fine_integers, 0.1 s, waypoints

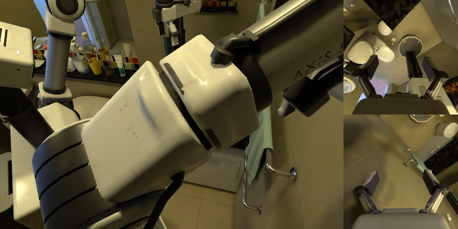R 457 -400 1617, 0 0 -100, 0 100 0, 96. L 565 247 1452, 0 0 -100, 0 -100 0, 96. Camera 210 -459 1866, 29 61 -73, 86 -50 -8
45668,-40006,161738,16,-31390,-17,9600,56452,24720,145214,-31405,-7,41,9600

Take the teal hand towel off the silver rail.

45711,-39830,161662,14,-31405,-7,8500,56505,24605,145252,-31410,-7,16,8900
